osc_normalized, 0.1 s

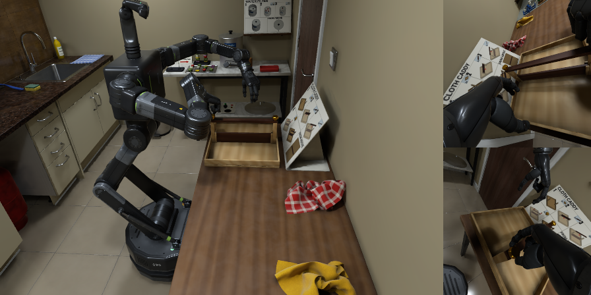R 321 49 165, 0 1 -100, 84 54 0, 3, tips 1 35 124, 30 62 125, 6 44 70, -10 42 62, -22 41 56. L 499 215 189, 0 0 -100, -54 84 0, 69, tips 15 -5 125, 24 -89 125, 6 -89 125, -10 -41 66, -22 -39 60. Base. Camera 540 -1289 833, -11 84 -54, 99 11 -4

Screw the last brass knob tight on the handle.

[0.000, 0.000, 0.000, 0.000, 0.000, 0.000, 1.00, 0.000, 0.000, 0.000, -0.008, 0.003, 0.002, 0.000, 0.000, 0.000, 0.000, 0.000, 0.000, 0.000, 0.000, 0.000, 0.000, 0.000, 0.000, 0.000, 0.000, 0.000, -0.44, 0.000, 0.000, 0.000, 0.000, 0.000, 0.000, 0.000, 0.000, 0.000, 0.000, 0.000, 0.000, 0.000, 0.000, 0.000, 0.000, 0.000, 0.000]
